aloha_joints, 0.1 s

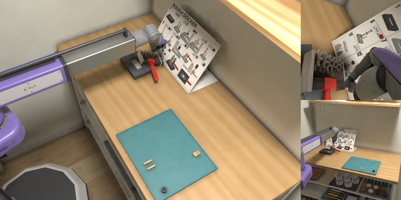R joints 14 89 290 22 -64 -44, 882 -131 110, -6 -2 -100, 91 41 -6, 0, tips 9 49 116, 19 42 116, 5 35 79, -8 31 78, -18 32 71. Torso joints 708. Base. Camera 29 -940 1172, 45 44 -78, 70 -71 0
[0.243, 1.558, 0.290, 0.392, -1.111, -0.762, 0.00, 0.009, 0.049, 0.116, 0.019, 0.042, 0.116, 0.005, 0.035, 0.079, -0.008, 0.031, 0.078, -0.018, 0.032, 0.071, 0.708, 0.000, 0.000, 0.000]

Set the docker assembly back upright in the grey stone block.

[0.234, 1.562, 0.287, 0.303, -1.114, -0.575, 0.00, 0.014, 0.036, 0.121, 0.016, 0.059, 0.121, 0.006, 0.037, 0.085, -0.008, 0.031, 0.078, -0.018, 0.032, 0.071, 0.708, 0.000, 0.000, 0.000]
